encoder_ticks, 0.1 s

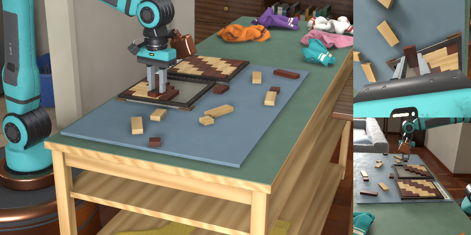R joints 22 0 107 0 73 -87, 600 -216 71, -1 0 -100, -91 41 1, 29. Camera 938 -1744 612, -17 91 -38, 98 18 -1
2296,2044,3270,2045,2880,1053,29

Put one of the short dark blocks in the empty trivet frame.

2247,2073,3246,2051,2875,1015,0
